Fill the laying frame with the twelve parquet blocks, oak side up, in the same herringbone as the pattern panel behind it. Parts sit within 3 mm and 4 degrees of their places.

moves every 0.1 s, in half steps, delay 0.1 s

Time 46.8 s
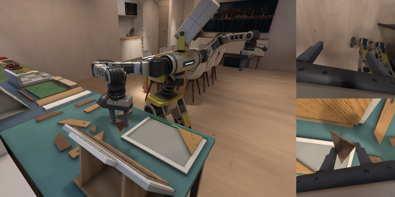C526 R467598382500600500402500520048e432554446 L663573510500600500425500434110e640531578

R593504472500420500500e521500419
R590502469501420498500e525500420
R590500468501420498500e532500416
R590498468500422500500e539500415
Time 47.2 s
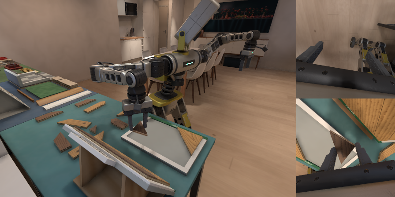C526 R487598376500600500408500461048e436554429 L663573510500600500425500434110e640531578

R592498468500422500500e547500416
R592498468500420500500e552502419
R591500466499420498500
R589504465499420498500
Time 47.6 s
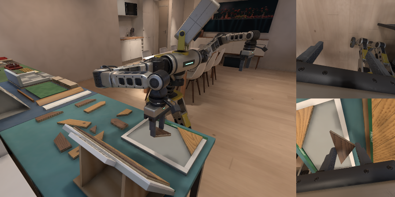C526 R506598369499600500445500416048e446554411 L663573510500600500425500434110e640531578

R588522469500420500500
R582544474500424500500
R560572480500438500500
R535588485499456498500
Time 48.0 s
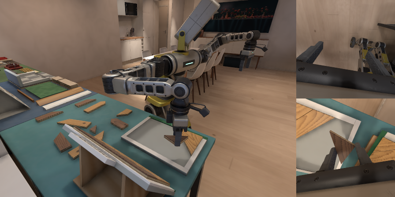C526 R524605363499600501499501400048e459555397 L663573510500600500425500434110e640531578

R515586492499476498500
R503568497498490499500
R498538499
R498512501
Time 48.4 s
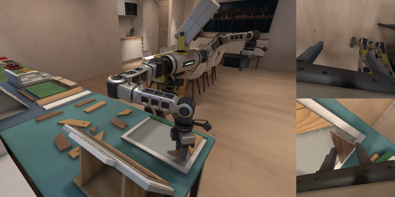C526 R527621361500600500515500401048e464558394 L663573510500600500425500434110e640531578

hold
hold
R499514498
R499526496
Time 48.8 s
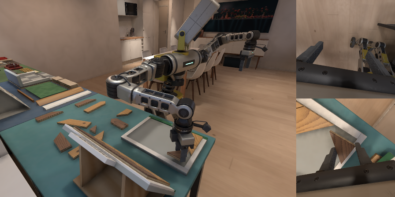C526 R527621361500600500515500401048e463558394 L663573510500600500425500434110e640531578

R501528496
R504520495501500498500
R507510491
R509504490
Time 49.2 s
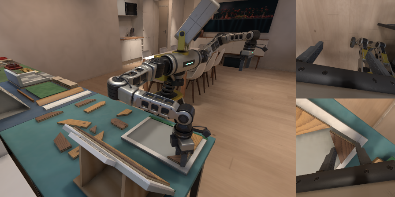C526 R528627360500600500514500401048e464559393 L663573510500600500425500434110e640531578

R507500491
hold
hold
R503498497
R505498495
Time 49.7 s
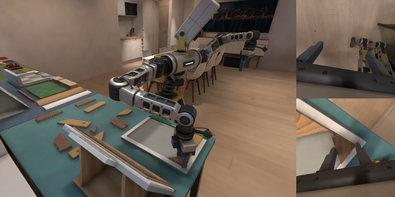C526 R529627359501600500514500401048e466560392 L663573511500600500425500434110e640531578

R505498495
hold
hold
R503498497498500499514
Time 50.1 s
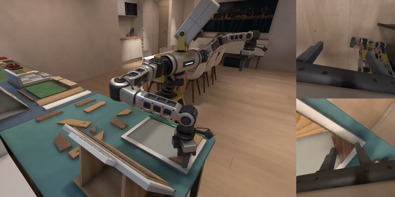C526 R529627359500600501514501401048e466560392 L663573511500600500425500434110e640531578

R503498497498500499513
hold
hold
R498480501
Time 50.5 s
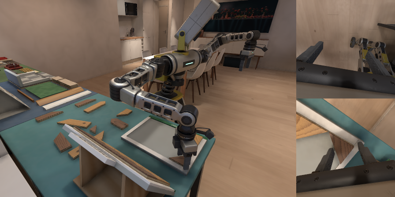C526 R530626359500600500514500401061e467560392 L663573510500600500425500434110e640531578

R496444501
R482414505500504500500
R461400514500508500500
R433406523500512500500
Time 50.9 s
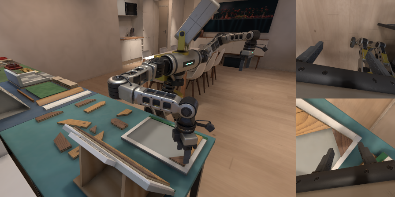C526 R528616359500600500513500401061e464558393 L663573510500600500425500434110e640531578

R410420531500518500500
R396442537502522501500
R388468541502522501500e424494582
R382486541502522501500e428500594
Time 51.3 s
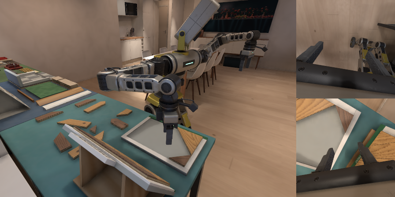C526 R511599365501600499501499400061e451554405 L663573510500600500425500434110e640531578

R376494542502522501500e432504606
R374496539502522501500e445504607
R374498541501522502500e454504610
R376502540499522502500e466504605
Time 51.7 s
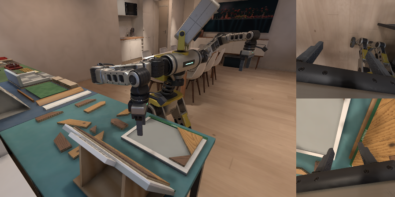C526 R485597374501600500485500401061e437554426 L663573511500600500425500434110e640531578

R377506538500522500500e477488604
R376506533500522500500e486480592
R375502529501524502500
R376502525501524502500
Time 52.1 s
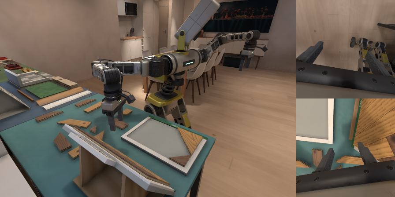C526 R459597382501600500469500405061e431552448 L663573511500600500425500434110e640531578

R381502522500522500500
R382500520500522500500e501502534
R378496519499522502500e501502519
R375494516499522502500e500498506
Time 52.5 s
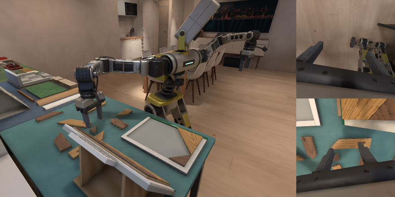C526 R433598387501600500454500411061e431551459 L663573510500600500425500434110e640531578

R375496516499522502500e500492494
R376506512501522502500e500498479
R376520510502520501500
R392542507500518500500
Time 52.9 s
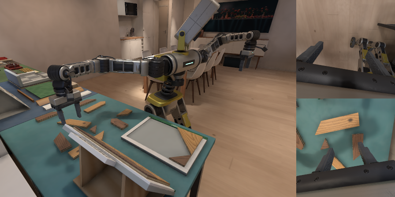C526 R406597391500600500440500420061e431551458 L663573511500600500425500434110e640531578

R420566504499514502500
R452578499
R482574497499502502500
R499552498
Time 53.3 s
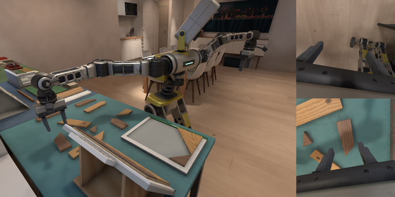C526 R388610392501600500432501427061e431555450 L663573510500600500425500434110e640531578

R502524499
hold
hold
hold
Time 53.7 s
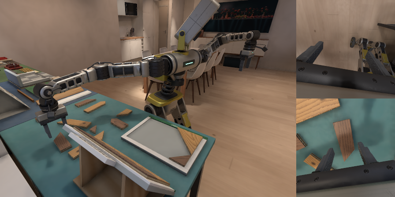C526 R388616392501600500432500427061e431558449 L663573510500600500425500434110e640531578

R501524498500502500500e502518499
R502548499
R502554501500502500500
R501546504
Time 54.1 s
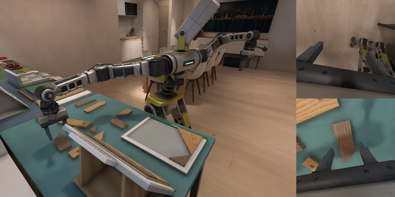C526 R388621392501600500431500427061e432561449 L663573511500600500425500434110e640530578

R499534502
R500524500
R500512500
hold
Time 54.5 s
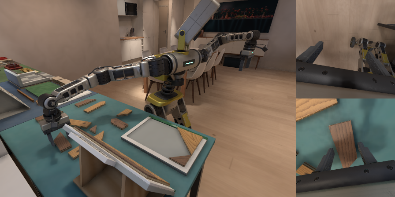C526 R388629392500600500431500428061e432564448 L663573510500600500425500434110e640531578

hold
hold
R501500498500500500482
hold
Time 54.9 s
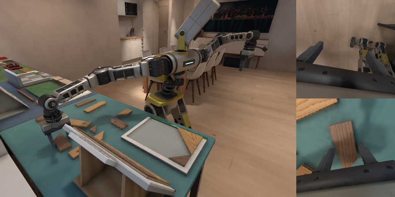C526 R388630392500600500431500428060e432564449 L663573510500600500425500434110e640531578

hold
hold
R502488501
R501468502
R506438502
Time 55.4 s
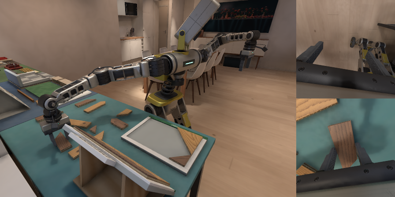C526 R389629392500600500431500428049e432564449 L663573510500600500425500434110e640531578

R516408496500498500500e496464515
R531390492500492500500e496458520
R550388491499486502500e499456525 Le500502500
R576406488499480502500
